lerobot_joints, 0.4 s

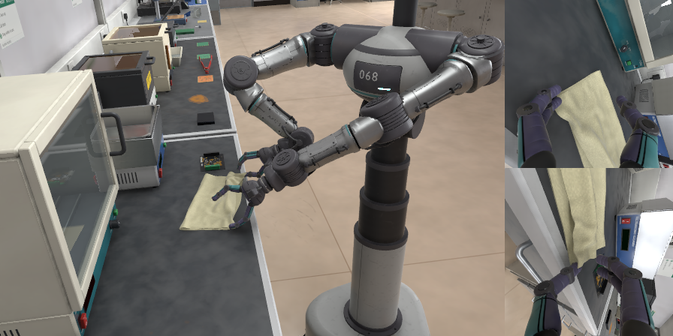R joints 81 38 41 124 -151 -112 164, 273 -277 29, 49 -73 -48, 27 -40 88, 16, tips 0 -14 96, 8 13 96, -8 13 96. L joints 70 -23 58 30 26 12 47, 458 -178 38, 64 -58 -50, -8 -70 71, 60, tips 0 36 96, 8 -35 97, -8 -35 97. Torso joints 346. Camera 1039 396 569, -68 -57 -47, -62 78 -6
{"right_j1.pos": 81.3, "right_j2.pos": 37.7, "right_j3.pos": 41.0, "right_j4.pos": 124.4, "right_j5.pos": -151.4, "right_j6.pos": -112.3, "right_j7.pos": 163.6, "right_grip.pos": 19, "right_thumb_x.pos": 0.0, "right_thumb_y.pos": -14.0, "right_thumb_z.pos": 95.8, "right_index_x.pos": 7.6, "right_index_y.pos": 13.1, "right_index_z.pos": 96.4, "right_middle_x.pos": -7.6, "right_middle_y.pos": 13.4, "right_middle_z.pos": 96.5, "left_j1.pos": 70.1, "left_j2.pos": -23.1, "left_j3.pos": 57.6, "left_j4.pos": 29.9, "left_j5.pos": 26.0, "left_j6.pos": 11.9, "left_j7.pos": 47.3, "left_grip.pos": 72, "left_thumb_x.pos": 0.0, "left_thumb_y.pos": 36.0, "left_thumb_z.pos": 96.2, "left_index_x.pos": 7.6, "left_index_y.pos": -35.0, "left_index_z.pos": 96.7, "left_middle_x.pos": -7.6, "left_middle_y.pos": -35.1, "left_middle_z.pos": 96.8, "t1.pos": 346.2}

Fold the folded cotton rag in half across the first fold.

{"right_j1.pos": 92.4, "right_j2.pos": 44.1, "right_j3.pos": 42.5, "right_j4.pos": 132.8, "right_j5.pos": -142.9, "right_j6.pos": -104.3, "right_j7.pos": 150.0, "right_grip.pos": 55, "right_thumb_x.pos": 0.0, "right_thumb_y.pos": -29.7, "right_thumb_z.pos": 95.9, "right_index_x.pos": 7.6, "right_index_y.pos": 29.6, "right_index_z.pos": 96.5, "right_middle_x.pos": -7.6, "right_middle_y.pos": 29.7, "right_middle_z.pos": 96.6, "left_j1.pos": 70.1, "left_j2.pos": -23.1, "left_j3.pos": 57.7, "left_j4.pos": 29.9, "left_j5.pos": 26.0, "left_j6.pos": 11.9, "left_j7.pos": 47.3, "left_grip.pos": 72, "left_thumb_x.pos": 0.0, "left_thumb_y.pos": 36.2, "left_thumb_z.pos": 96.1, "left_index_x.pos": 7.6, "left_index_y.pos": -35.3, "left_index_z.pos": 96.7, "left_middle_x.pos": -7.6, "left_middle_y.pos": -35.3, "left_middle_z.pos": 96.7, "t1.pos": 346.2}
